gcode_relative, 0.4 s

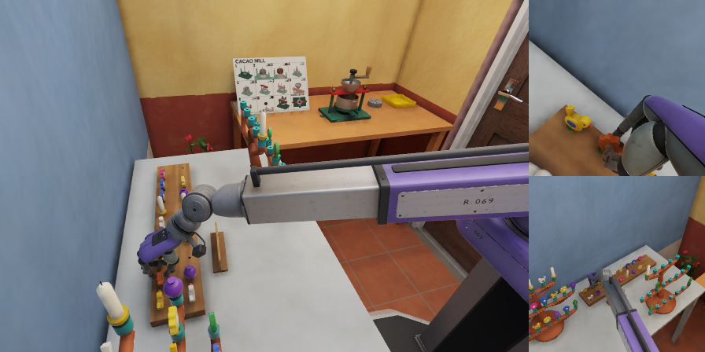R 833 -173 860, 3 0 -100, 100 8 3, 2, tips 15 33 122, 16 65 122, 6 36 87, -9 31 78, -18 32 70. Base. Camera 683 267 1468, -17 -78 -60, -98 18 4

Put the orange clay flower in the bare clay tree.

G91 G1 X-0.4 Y0.3 Z-1.9 A0.0 B0.0 C0.0 S0.2
M100 (thumb) 0.2 4.7 0.0
M100 (index) -0.8 5.2 0.9
